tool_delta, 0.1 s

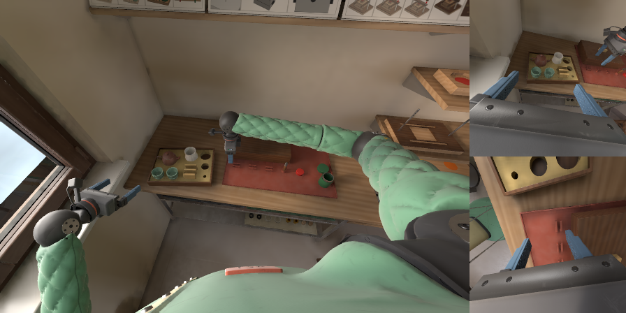R -17 716 564, 0 100 1, 2 -1 100, 69. L -394 582 319, 19 50 84, 98 0 -22, 110. Base. Head -13 52. Camera 868, 0 79 61, 100 0 0

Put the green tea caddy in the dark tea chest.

R447492500500500500500 L500500500 B500500500 E501500
